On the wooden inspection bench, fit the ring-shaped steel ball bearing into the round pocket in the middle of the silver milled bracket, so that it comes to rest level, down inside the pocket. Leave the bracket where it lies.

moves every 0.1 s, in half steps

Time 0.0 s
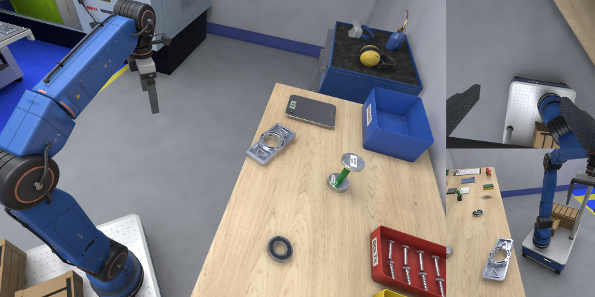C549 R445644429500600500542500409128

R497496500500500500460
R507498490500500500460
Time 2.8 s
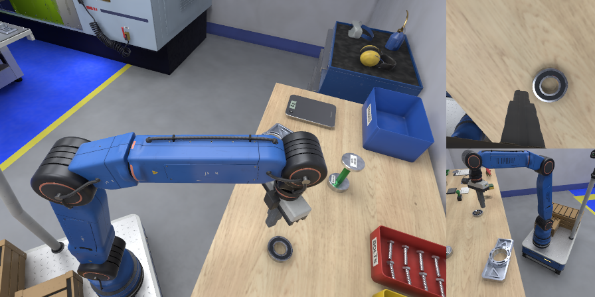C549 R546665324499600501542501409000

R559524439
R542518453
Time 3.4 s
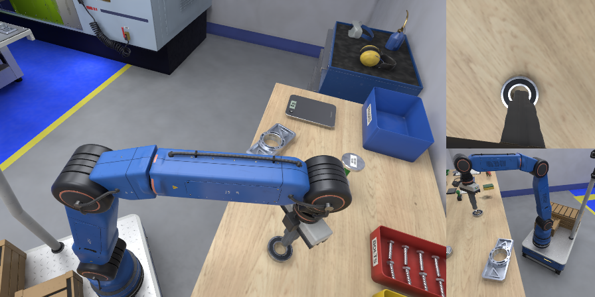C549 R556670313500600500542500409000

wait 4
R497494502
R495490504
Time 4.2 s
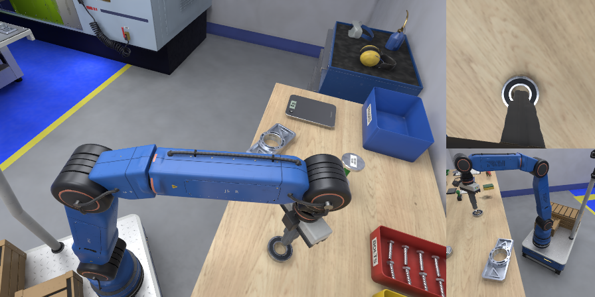C549 R556670313500600500542500409000

hold
R490514497
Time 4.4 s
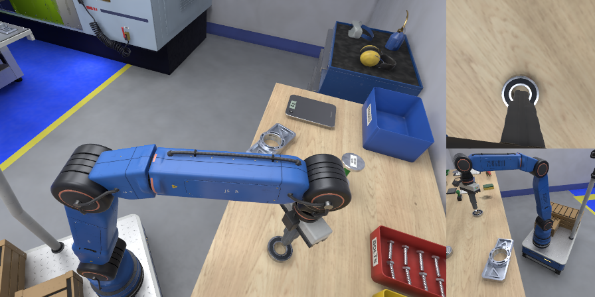C549 R556670313500600500542500409000

R485530496
R485532496
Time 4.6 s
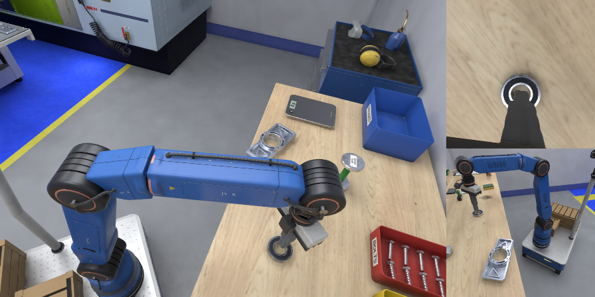C549 R555674313500600500542500409000

R490524497
R494512499
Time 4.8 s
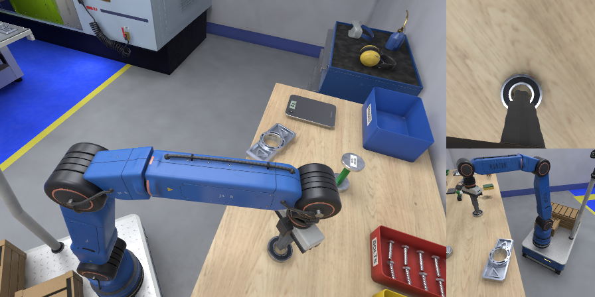C549 R554677312500600500542500409000

hold
hold
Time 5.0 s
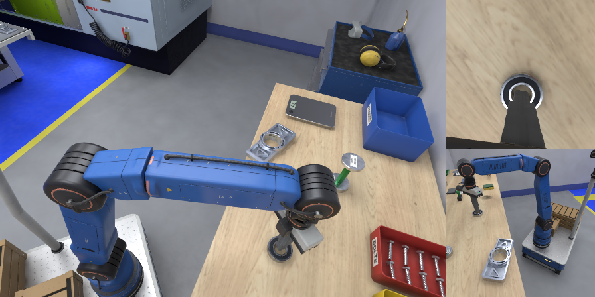C549 R554677313500600500542500409000

hold
R500504500
R500512500
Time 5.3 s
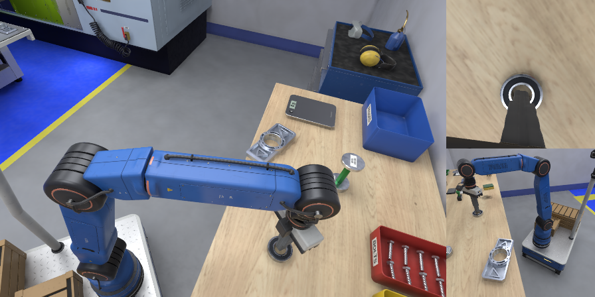C549 R554677313500600500542500409000

R500518500
R497520500
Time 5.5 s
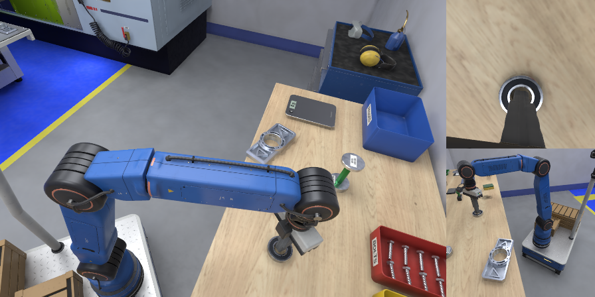C549 R554679312500600500542500409000

R497516500
R498512501500500500525
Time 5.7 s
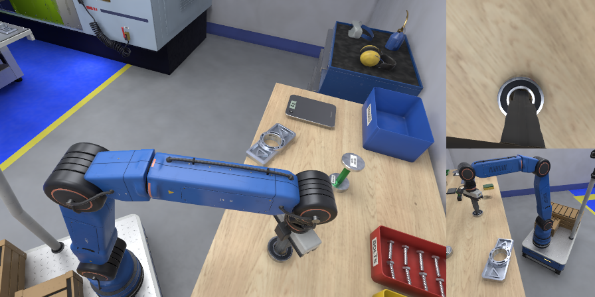C549 R554682312500600500542500409000

R498506501
hold
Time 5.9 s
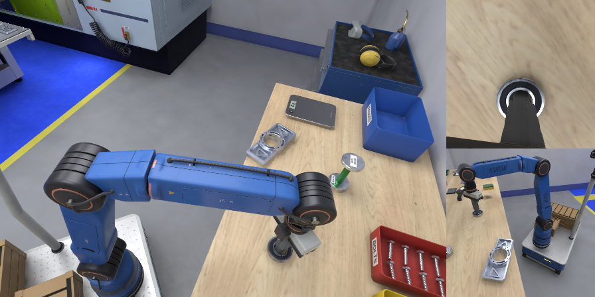C549 R554683312499600500542500409000

hold
hold
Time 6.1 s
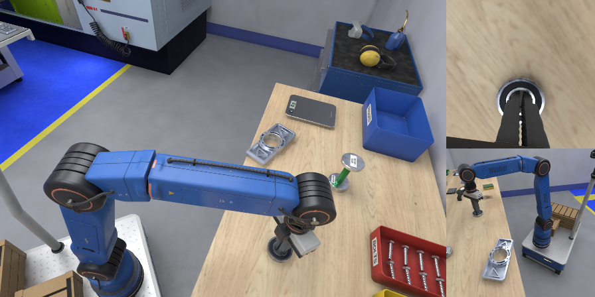C549 R554683312500600500542500409008

hold
hold
R497490502
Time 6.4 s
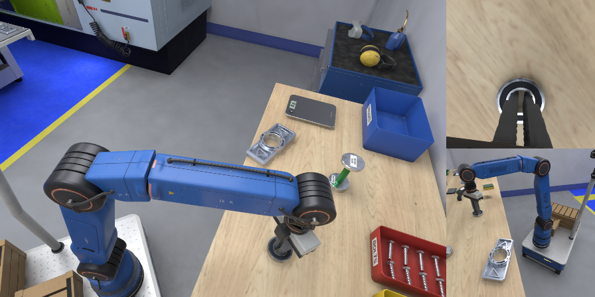C549 R554683312500600500542500409009

R497484502
R498474501
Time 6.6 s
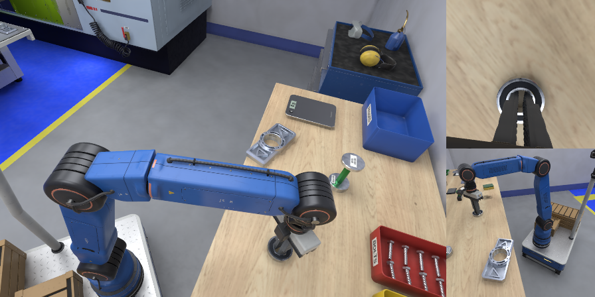C549 R554682312500600500542500409009

R498464501
R497456500
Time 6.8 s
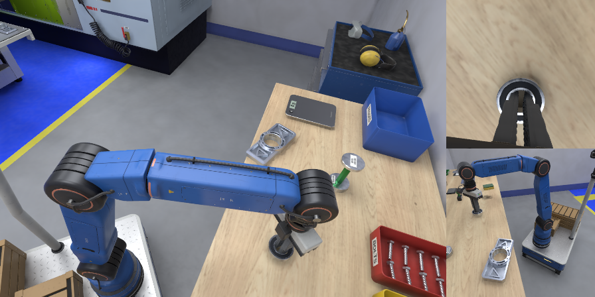C549 R554680312500600500542500409009

R497454500
R497462500
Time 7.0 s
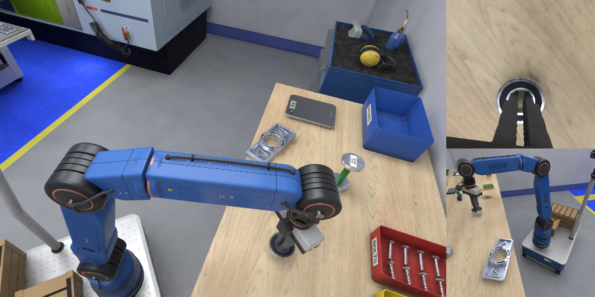C549 R554675312500600500542500409009

R498470501
hold
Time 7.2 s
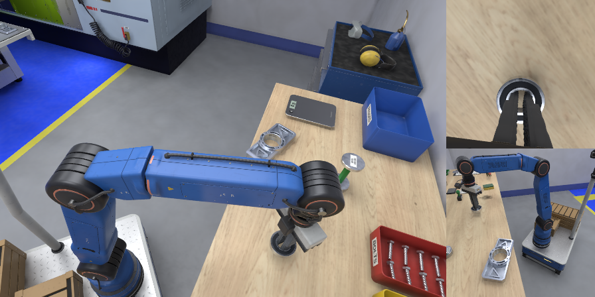C549 R554673312500600500542500409009

hold
hold
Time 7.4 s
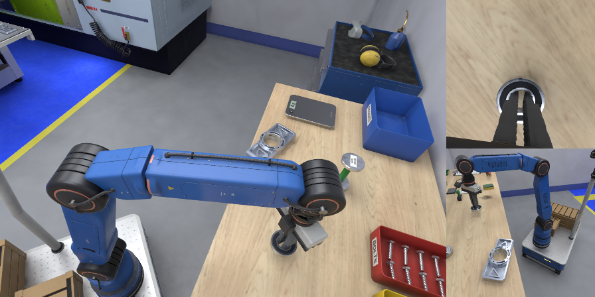C549 R554672312500600500542500409009

hold
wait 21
R499490518
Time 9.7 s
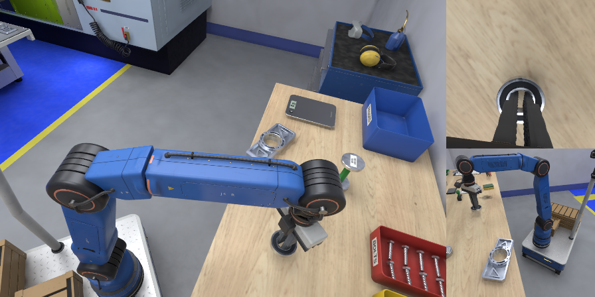C549 R554672312500600500542500409009

R502484539
R503480568500500497500
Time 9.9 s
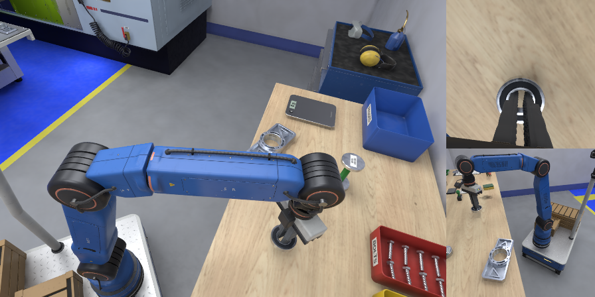C549 R555671317500600500542500409009

R506478588
R506476605
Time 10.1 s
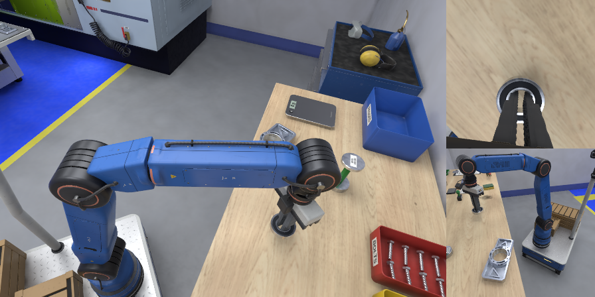C549 R556669327501600500542500409009

R509478613502500499500
R509480616
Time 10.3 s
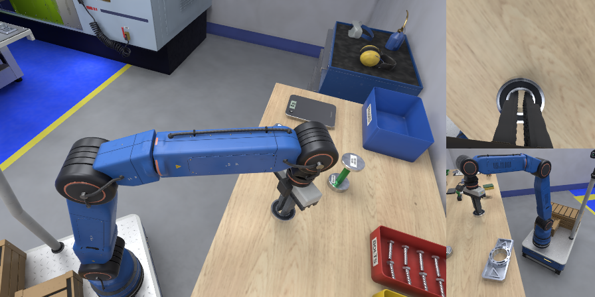C549 R557668338501600500542500409009

R507484617502500496500
R509486616
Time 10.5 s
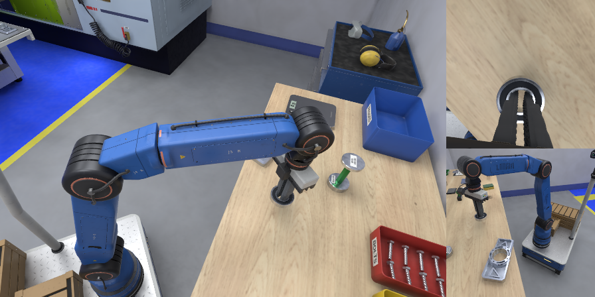C549 R558667349502600500542499409009

R507490617503500498500
R510494617503500498500
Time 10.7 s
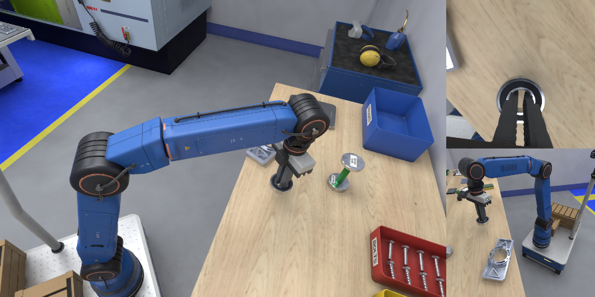C549 R559666361502600501542500409009

R509494618
R509496618503500498500
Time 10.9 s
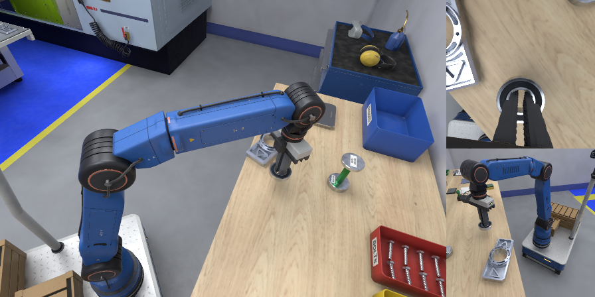C549 R560666373503600501542499409009

R510498617503500498500
R509498616
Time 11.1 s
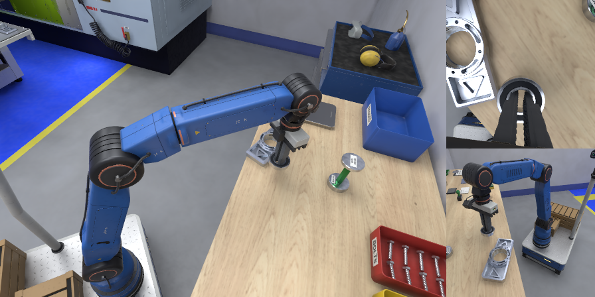C549 R561666384504600502542500409009

R509502616502500496500
R508504614
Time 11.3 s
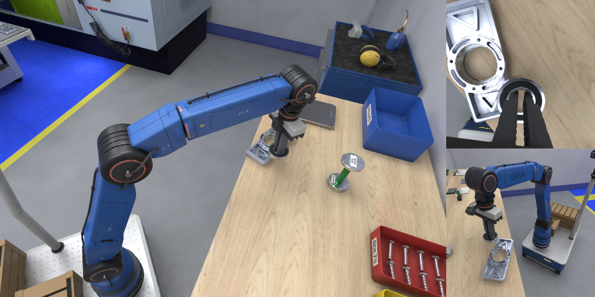C549 R562667396505600502542499409009

R507502607
R507502592
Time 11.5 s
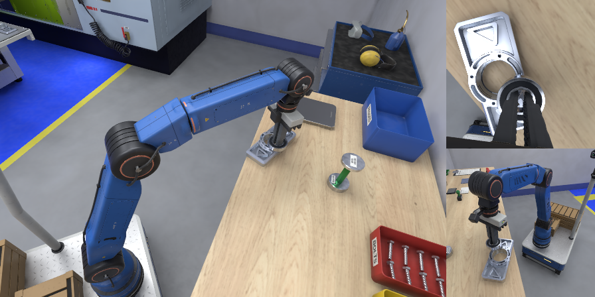C549 R563668406506600502542499409009

R506502575
R502500553503500498500
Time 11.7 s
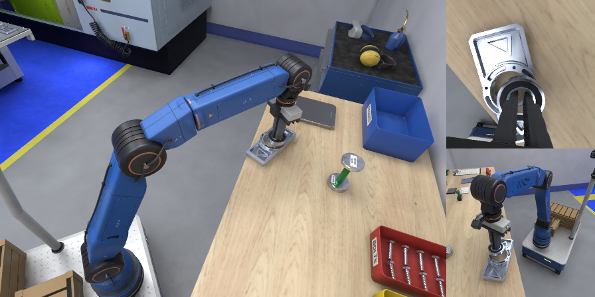C549 R564669413505600502542499409009

R501500534
R499494516
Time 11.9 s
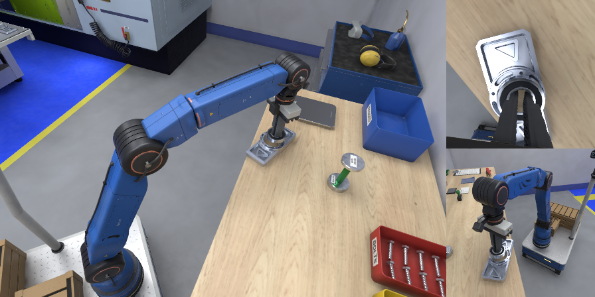C549 R564669416506600503542500409009

hold
hold
hold
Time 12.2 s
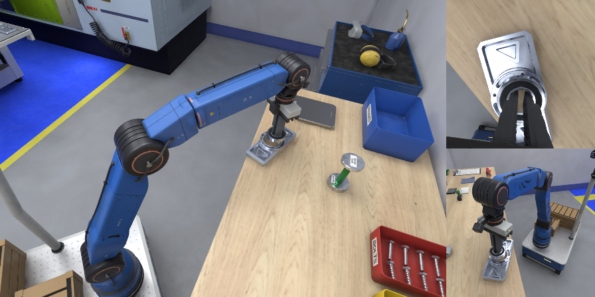C549 R564669417506600503542500409009

hold
R497494500
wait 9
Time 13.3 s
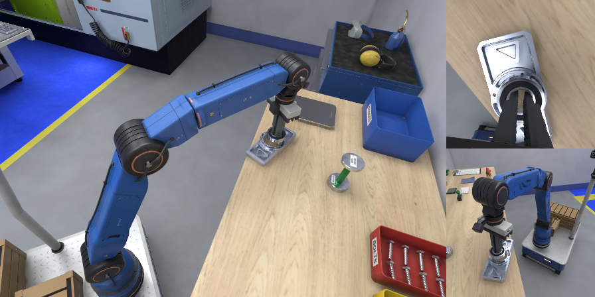C549 R564669416506600503542500409009

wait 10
R491506502
R486516501498500501500
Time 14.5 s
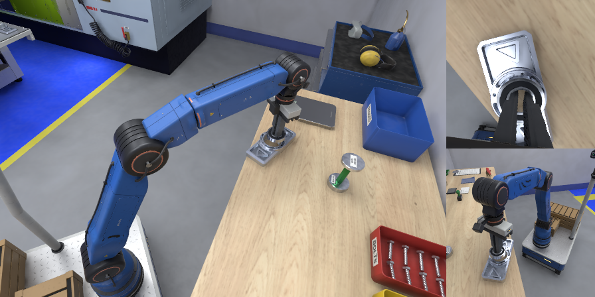C549 R564670417506600503542500409009

R487518500
R494512499
